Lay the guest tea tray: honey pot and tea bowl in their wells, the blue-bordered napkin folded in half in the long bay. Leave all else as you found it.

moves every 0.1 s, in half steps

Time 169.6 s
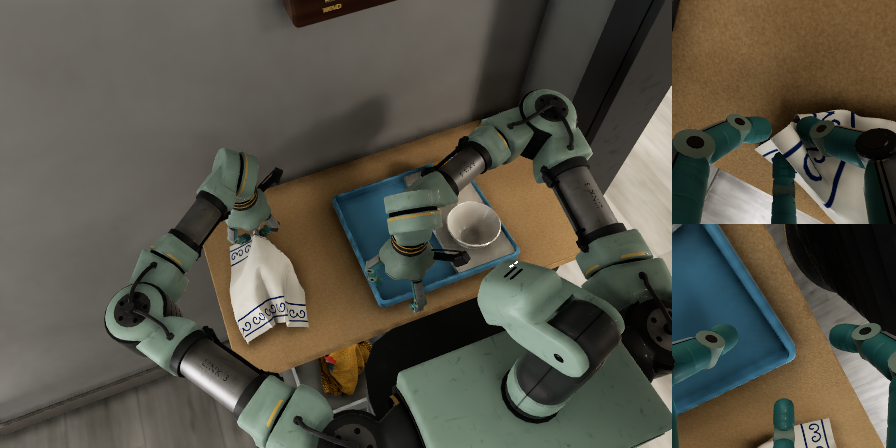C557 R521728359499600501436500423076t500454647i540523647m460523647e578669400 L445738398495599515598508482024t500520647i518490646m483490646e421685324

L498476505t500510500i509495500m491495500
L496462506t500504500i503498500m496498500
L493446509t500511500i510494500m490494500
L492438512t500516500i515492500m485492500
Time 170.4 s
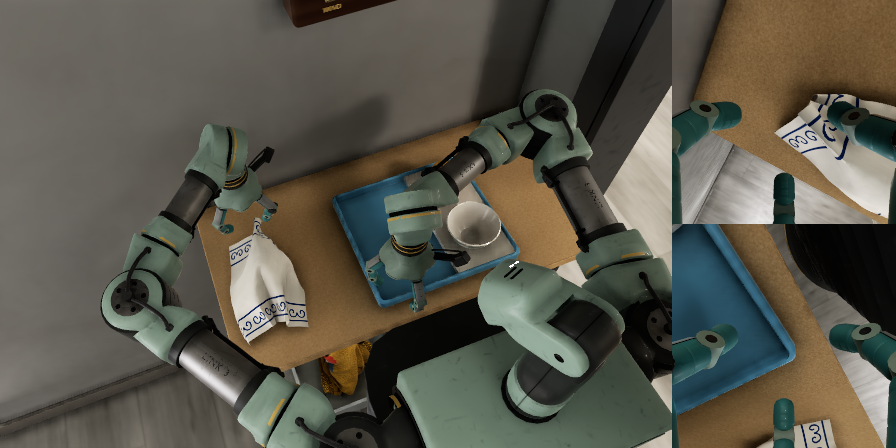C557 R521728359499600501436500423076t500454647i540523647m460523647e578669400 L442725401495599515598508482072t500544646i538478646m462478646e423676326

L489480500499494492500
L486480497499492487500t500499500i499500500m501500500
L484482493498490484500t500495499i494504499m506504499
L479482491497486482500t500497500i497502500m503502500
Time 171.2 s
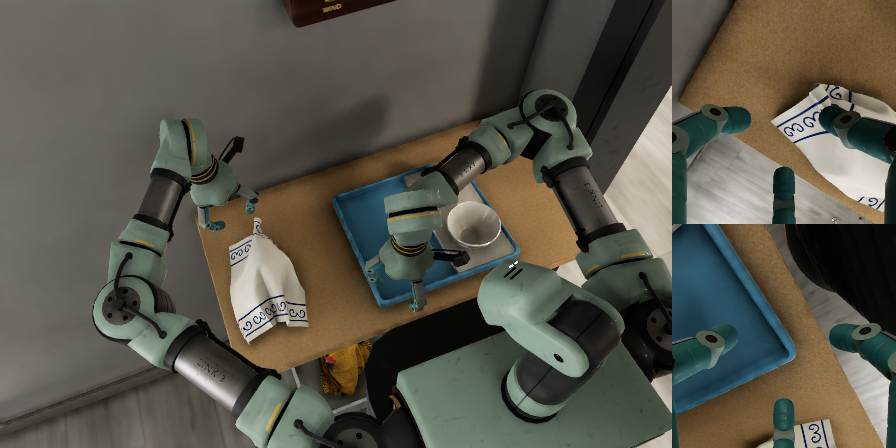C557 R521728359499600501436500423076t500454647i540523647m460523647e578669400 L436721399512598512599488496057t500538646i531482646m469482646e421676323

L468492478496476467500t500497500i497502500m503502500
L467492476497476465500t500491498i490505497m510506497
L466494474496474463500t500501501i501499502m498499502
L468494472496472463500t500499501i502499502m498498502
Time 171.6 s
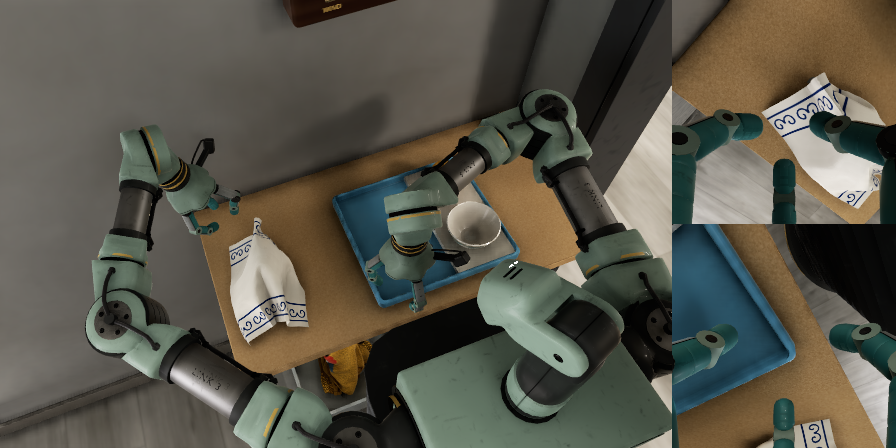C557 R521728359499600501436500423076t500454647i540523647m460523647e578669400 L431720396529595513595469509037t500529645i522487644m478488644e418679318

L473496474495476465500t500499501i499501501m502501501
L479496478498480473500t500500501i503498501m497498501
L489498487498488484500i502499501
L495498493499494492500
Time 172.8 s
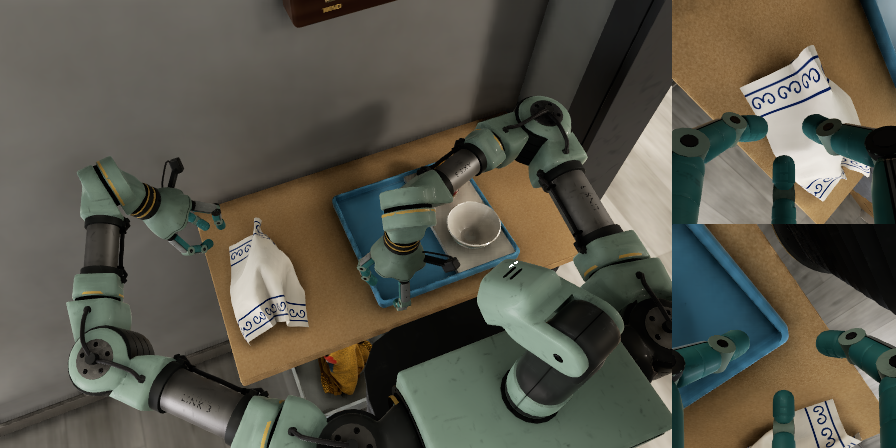C557 R514728358492600496427491432053t500465647i530517647m470517647e577673401 L428720385547586517583450524030t500523646i519489646m480488646e413684308

R443502490484536519500t500511500i490495500m510495500 L518506426501494491500t500494501i495503501m505503501e478532427
R443502490486534520500t500512500i489494500m511494500 L518508426501494491500t500495500m504502500
R443504490486532518500t500506498i493496497m507496497 L521510427499494492500t500495500i493504500m507504500
R443504490489530517500t500515494i481489491m519489491 L522510431499496492500t500495500i495503500m504503500
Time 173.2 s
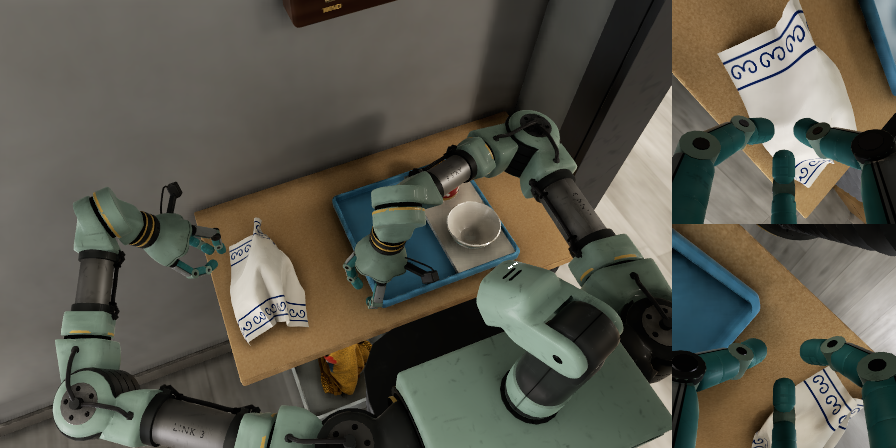C557 R505729357482598491418480447029t500477646i519511646m481511646e574680400 L430722374550584519580446527019t500517647i515491647m484491646e409688295

R443504492489528515500t500505500i496497500m504497500 L524512435499498492500t500495500i495503500m504503500
R443504492491524514500t500507502i495497503m505497503 L527516438500498494500t500495500i495503500m504503500
R443504490492520512500t500497504i504502505m496502505 L528518440500498496500t500495500i495503500m504502500
R443506490494516511500t500502501i499499502m501499502 L529518443500498496500t500495500i495503500m505502500
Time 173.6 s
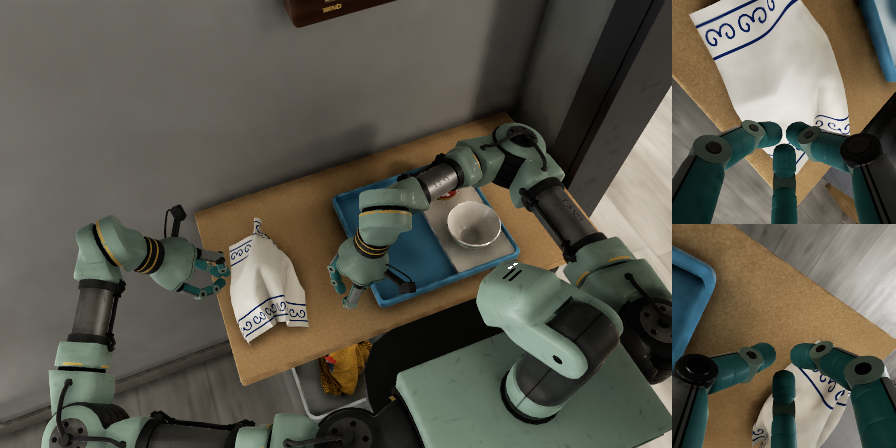C557 R494730356472595488413470462015t500483647i513507647m487507647e570686399 L435725363553582520578443528005t500510647i508495647m490494647e408690283

R443506492497512508500t500505500i496498500m504498500 L530520445t500495500i495503500m505502500
R444510494498508505500t500505500 L532522449t500495500m505503500
R444512494499506503500t500505500i495497500m505497500 L535526452m505503500
R446520493499504503500t500505500i495497500m505497500 L536532454t500491496i488507493m510506494
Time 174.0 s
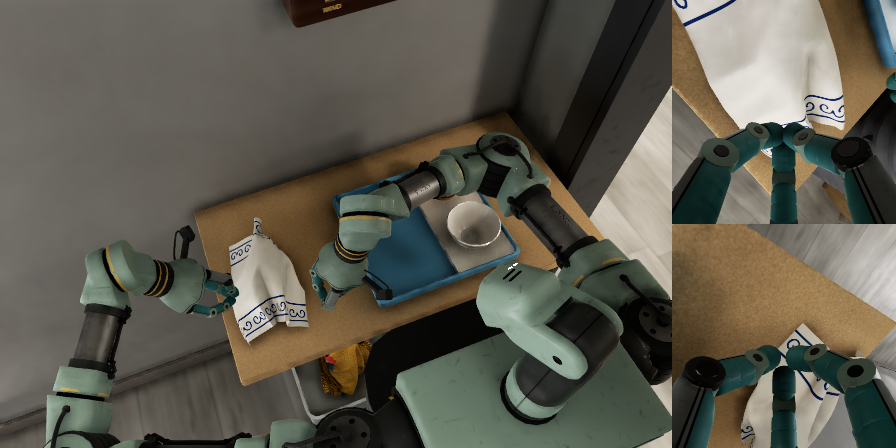C557 R484732355469594488412467467004t500489647i508505647m491505647e563689396 L440729355554582520577442528000t500507648i507496648m493496648e407691274

R448526493t500505500i495497500m505497500 L536538454t500482489i477514483m522513484
R448536493t500505500m504498500 L536546456t500477485i472517477m527516478
R450542492t500504498i494497497m506497497 L535548458t500470478i464521464m534520466
R456538491t500513493i483490489m517490489 L529544465t500469476i463522461m536521463
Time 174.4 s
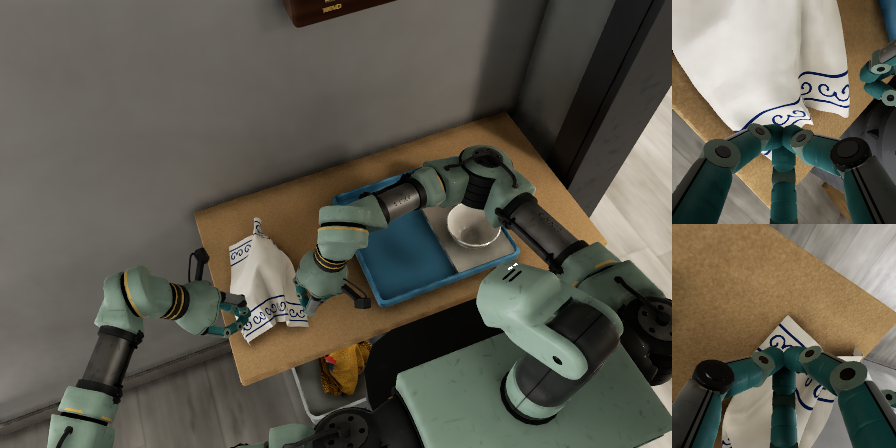C557 R475738354469594488412466467000t500492647i506504648m494504648e557692393 L445737348554582520577442528000t500505647i505496647m495497647e408691266

R466532494t500523485i471483476m529483476 L521534472
Rt500530478i463479463m537479463 L513520484m535521464
R491506499t500530478m536479463 Lt500470477i464522462
hold
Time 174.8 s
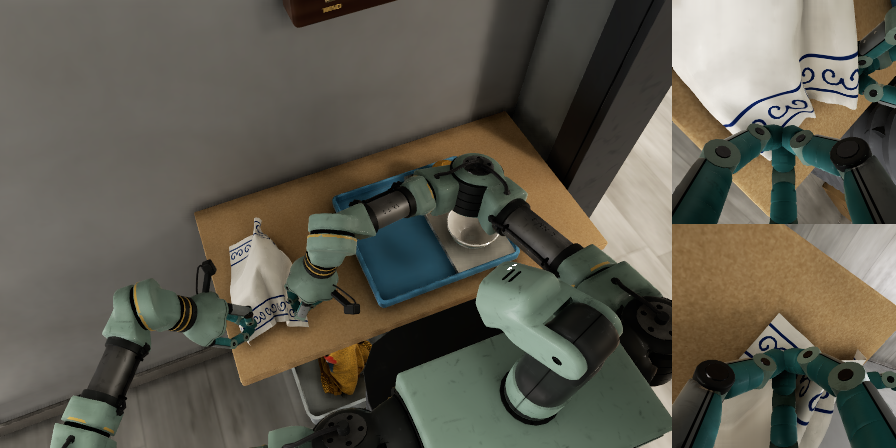C557 R472741353468594488412466467000t500494646i505503647m495503647e553695390 L447741345554582520577442528000t500505646i505496647m495497647e408691263

hold
Ri464479463
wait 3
R504498499 L502498499
hold
L502500499
hold
L502498499
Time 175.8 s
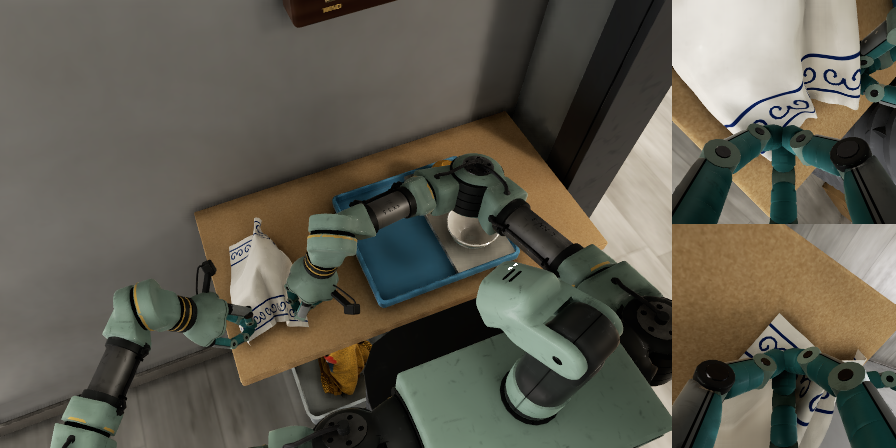C557 R472741353468594488412466467000t500494646i505503647m495503647e553695390 L447741345554582520577442528000t500505646i505496647m495497647e408691263

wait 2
L502498499
R502500499 L503504497
R501502497 L503508497
R501506497 L506512498
R501508497 L508512499499500503500
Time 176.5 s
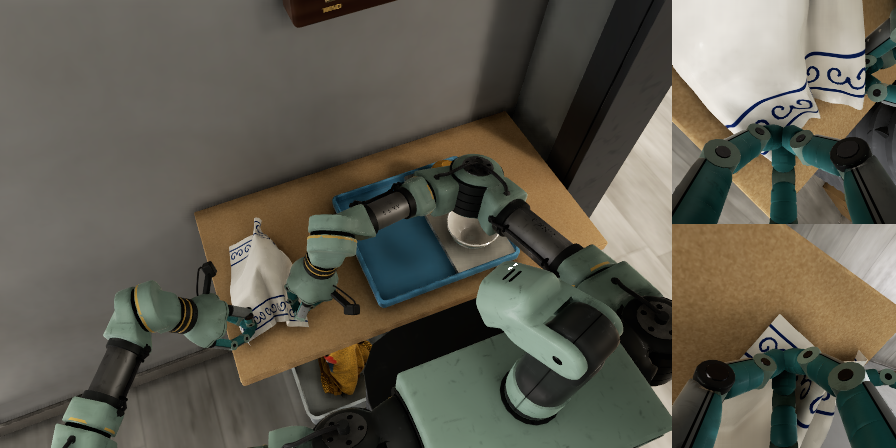C557 R472742353468594488412466467000t500494646i505503647m495503647e553696390 L447742345554582520577442528000t500505646i505496647m495497647e408692263

R501508497 L511510500
R503508497 L511508500
R503508497 L511506502i463522461
R503508497 L513506501
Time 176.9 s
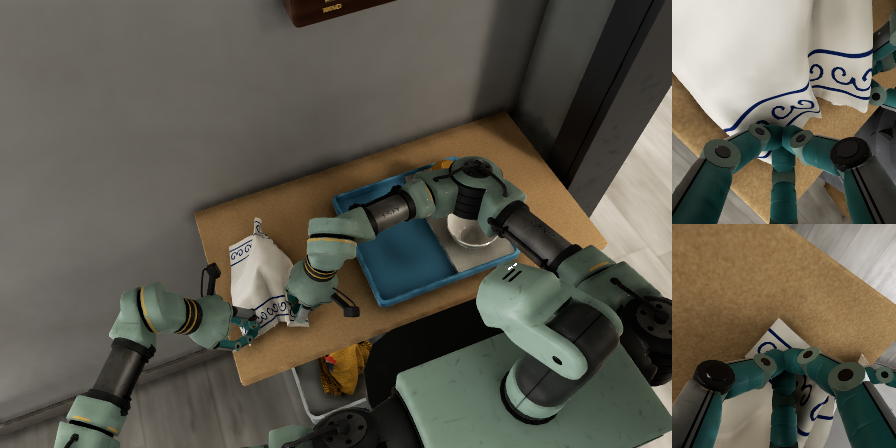C557 R471744353468594488412466467000t500494646i505503647m495503647e553697390 L448744345553582520577443529000t500505646i505496647m495497647e408692264

R502508499 L514506503
R500508500 L514506503
R500508500 L514506503
R499508498 L514508503
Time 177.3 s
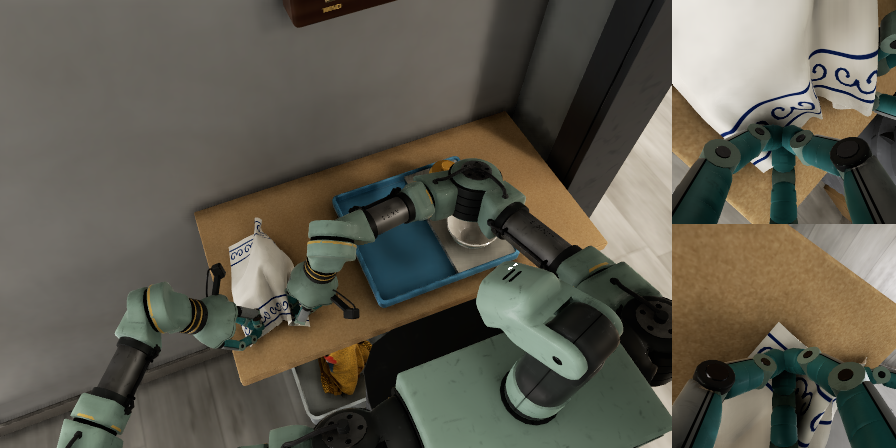C557 R471745353468594488412466467000t500494646i505503647m495503647e553698390 L450746346553582520577443529000t500505646i505496647m495497647e408693265

R501506497 L511508502
R501506497 L510508503
L507506502
R502502499
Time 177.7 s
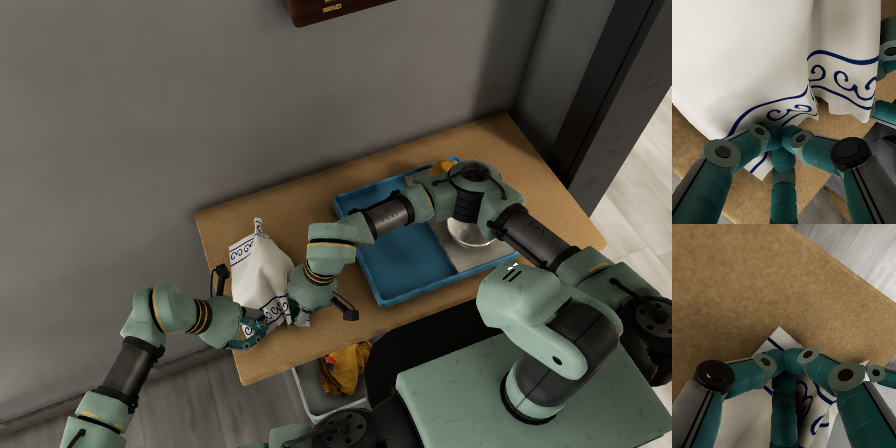C557 R471747353468594488412466467000t500494646i505503647m495503647e553699389 L451748346553582520577443529000t500505646i505496647m495497647e408694265

hold
hold
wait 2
R504500499 L502498499
R504504499 L502502499
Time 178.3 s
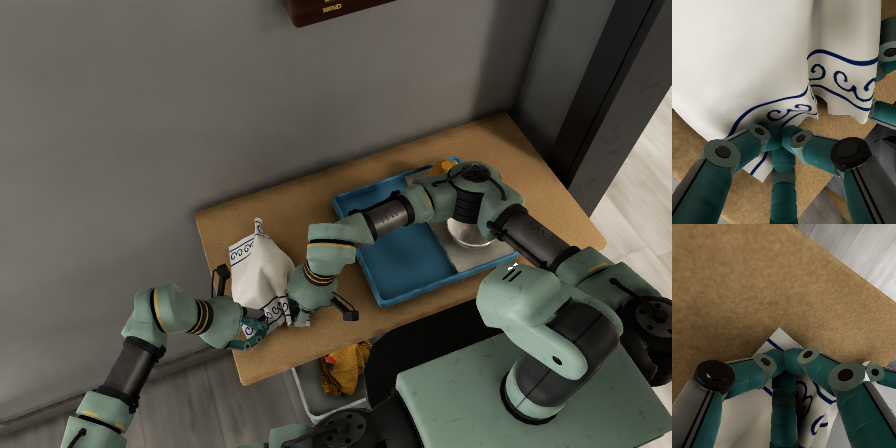C557 R471748353468594488412466467000t500494646i505503647m495503647e553699389 L451748347553582520577443529000t500505646i505496647m495497647e408694266

R504506499 L502504499
R502506499 L504506499
R502506499 L503506497
R502508499 Li463522462
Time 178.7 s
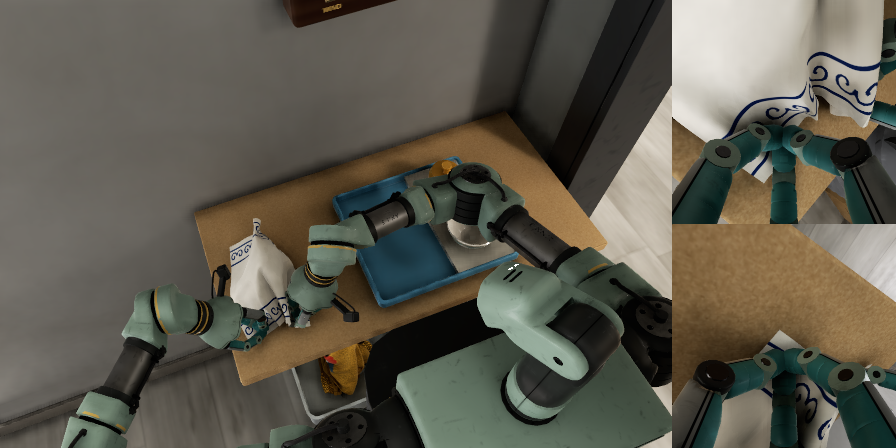C557 R471748353468594488412466467000t500495646i505503647m495503647e553700389 L451749347553582520577443528000t500505646i505497647m495497647e408695266

hold
Rm536479463 L504504499
hold
Rt500528479
R502504499 L501504497
R506504500
R510504503501500497500 L499504496
